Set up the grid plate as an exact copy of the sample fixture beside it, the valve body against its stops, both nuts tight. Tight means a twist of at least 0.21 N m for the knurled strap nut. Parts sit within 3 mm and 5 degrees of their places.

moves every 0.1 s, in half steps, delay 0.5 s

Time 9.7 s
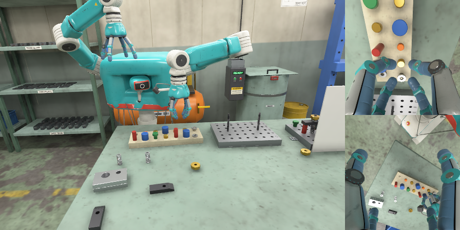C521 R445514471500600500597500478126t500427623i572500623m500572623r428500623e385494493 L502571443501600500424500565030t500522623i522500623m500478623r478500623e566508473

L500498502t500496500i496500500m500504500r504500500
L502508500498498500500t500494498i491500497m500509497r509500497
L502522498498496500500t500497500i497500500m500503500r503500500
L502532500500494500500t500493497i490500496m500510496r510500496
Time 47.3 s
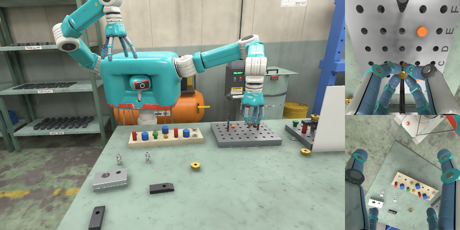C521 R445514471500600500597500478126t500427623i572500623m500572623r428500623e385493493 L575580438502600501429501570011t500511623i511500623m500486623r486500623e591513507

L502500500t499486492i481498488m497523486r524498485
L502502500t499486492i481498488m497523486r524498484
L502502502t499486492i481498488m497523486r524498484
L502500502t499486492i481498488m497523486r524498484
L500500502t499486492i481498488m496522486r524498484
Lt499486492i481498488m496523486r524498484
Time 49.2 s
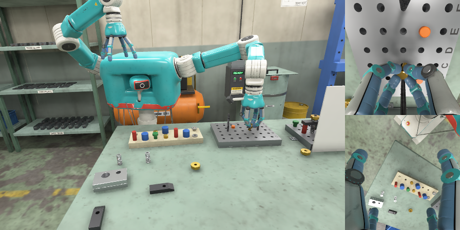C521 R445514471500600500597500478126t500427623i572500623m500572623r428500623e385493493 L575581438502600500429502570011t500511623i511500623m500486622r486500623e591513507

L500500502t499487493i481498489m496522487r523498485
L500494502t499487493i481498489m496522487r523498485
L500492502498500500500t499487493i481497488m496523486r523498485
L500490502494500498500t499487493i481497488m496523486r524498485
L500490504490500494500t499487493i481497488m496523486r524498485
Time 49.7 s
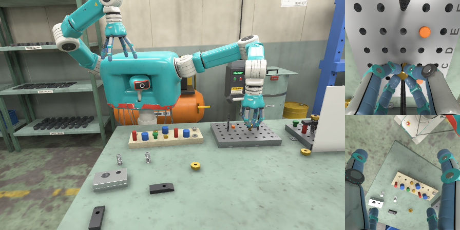C521 R445514471500600500597500478126t500427623i572500623m500572623r428500623e385493493 L575581438502600500429502570011t500511622i511500623m500486622r486500623e591513507

L500492504486500490500t499487493i481497488m496523486r523498485
L498496504484500490500t499487493i481497488m496523486r524498484
L498496504484500490500t499487493i481497488m496523486r524498484
L500496504486502490500t499487493i481497488m496523486r524498484
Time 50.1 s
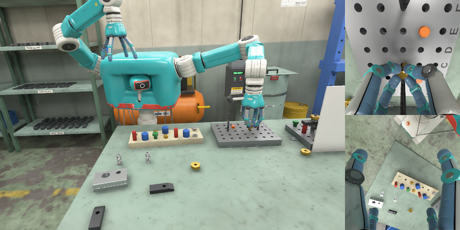C521 R445514471500600500597500478126t500427623i572500623m500572623r428500623e385493493 L575580438504600498429504570011t500511623i511500623m500487622r486500623e591513508

L500496502486502490500t499487493i481497488m496523486r524498484
L500496502488500492500t499487493i481497488m496523486r524498484
L498496502490500494500t499487493i481497488m496523486r524498484
Lt499487493i481497488m496523486r524497484
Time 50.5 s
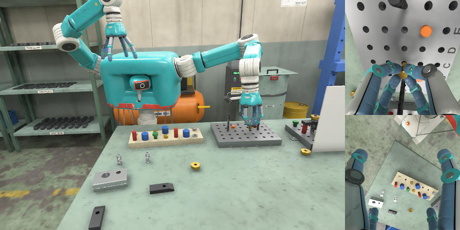C521 R445514471500600500597500478126t500427623i572500623m500572623r428500623e385493493 L575580438511598487430518569011t500511623i511500623m500487622r486500623e592511512

Lt499487493i481497489m496523486r524497484
Lt499487493i481497489m496523486r524497484
Lt499487493i481497489m496523486r524497484
Lt499487493i481497488m496523486r524497484
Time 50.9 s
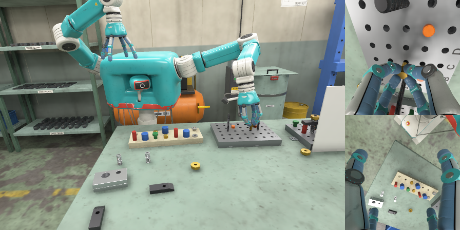C521 R445514471500600500597500478126t500427623i572500623m500572623r428500623e385493493 L575580438517596479431526568011t500511623i511500623m500487622r486500623e593511515

L502500502t499487493i481497488m496523486r524497484
L502504504t499487493i481497488m496523486r524497484
Lt499487493i481497488m496523486r524497484
Lt499487493i481497488m496523486r524497484
Lt499487493i482497488m496523486r524497484
Lt499487493i482497488m495523486r524497484
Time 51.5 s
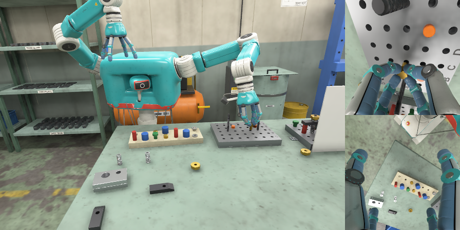C521 R445514471500600500597500478126t500427623i572500623m500572623r428500623e385493493 L575580438517596479431527568011t500511623i511500623m500487622r486500623e593511515

Lt499487493i482497489m495523486r524497484
L500498500t499487493i482497489m495523486r524497484
L500500500t499487493i482497489m495523486r524497484
L500502502t499487493i482497489m495523486r525497484
L500504502t499487493i482497489m495522487r524497484
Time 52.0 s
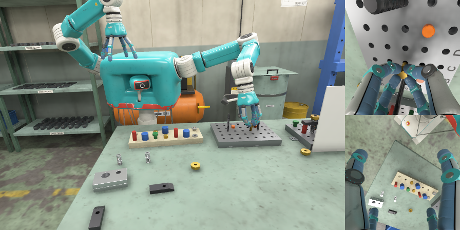C521 R445514471500600500597500478126t500427623i572500623m500572623r428500623e385493493 L575581439517596479431527568011t500511623i511500623m500487622r486500623e593511515

Lt499487493i482497489m495522487r524497484
L500506502t499487493i482497489m495522487r524497484
Lt499487493i482497489m495522487r524497484
Lt499487493i482497489m495522487r524497484
Lt499488493i482497489m495522487r524497484
Lt499488493i482497489m495522487r524497484
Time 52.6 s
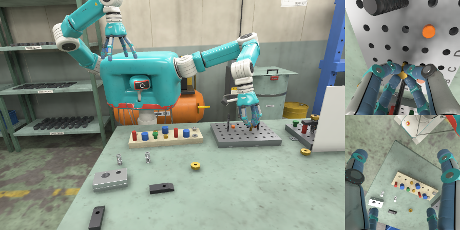C521 R445514471500600500597500478126t500427623i572500623m500572623r428500623e385493493 L575581438517596478431527568011t500511623i511500623m500487622r486500623e593511515

Lt499488493i482497489m495522487r524497484
L500502502t499488493i482497489m495522487r524497484
L500498502t499488494i482497489m495522487r524497484
L500496502t499488494i482497489m495522487r524497484
L500494502t499488494i482497489m495522487r524497484
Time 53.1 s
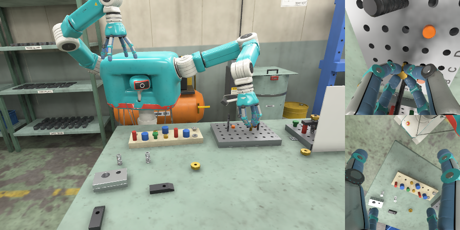C521 R445514471500600500597500478126t500427623i572500623m500572623r428500623e385493493 L575581438517596478432528567011t500511623i511500623m500487622r486500623e593511515

L498494502t499488493i482497489m495522487r524497484
L496494502t499488493i482497489m495523486r524497484
Lt499488493i482497489m495523486r524497484
Lt499488493i482497489m495522486r524497484
Lt499488493i482497489m495522486r524497484
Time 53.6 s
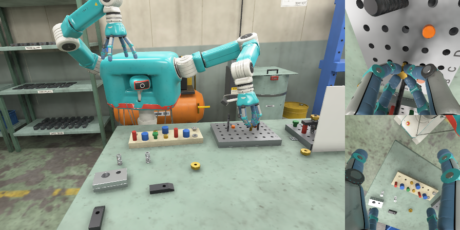C521 R445514471500600500597500478126t500427623i572500623m500572623r428500623e385493493 L575581439517596479431527568011t500511623i511500623m500487622r486500623e593511515

Lt499488493i482497489m495522486r524497484
Lt499488494i482497489m495523486r524497484
L500498500t499488494i482497489m495523486r524497484
L500500500t499488494i482497489m495522486r524497484
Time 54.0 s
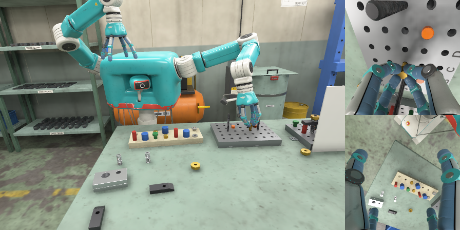C521 R445514471500600500597500478126t500427623i572500623m500572623r428500623e385493493 L575580439517596479431527568011t500511623i511500623m500487622r486500623e593511515

L500502502t499488493i482497489m495522486r524497484
Lt499488493i482497489m495522486r524497484
L500500502t499488493i482497489m495521487r524497484
Lt499488493i482497489m495521487r524497483
Lt498488493i482497489m495521487r524497483
Lt498488494i482497489m495522487r524497484
Lt498488494i482497489m494522487r524497484
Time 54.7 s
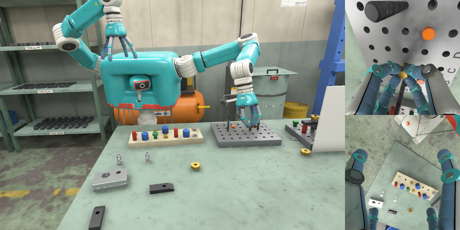C521 R445514471500600500597500478126t500427623i572500623m500572623r428500623e385493493 L575581439517596478431527568011t500511623i511500623m500487622r486500623e593511515

L498502502t498488494i482497489m494521487r524497484
L498508502t498488493i483497489m494522487r524497484
L500510502t498488493i483497489m494521487r524497484
L500508502t498488493i483497489m494521487r524497483
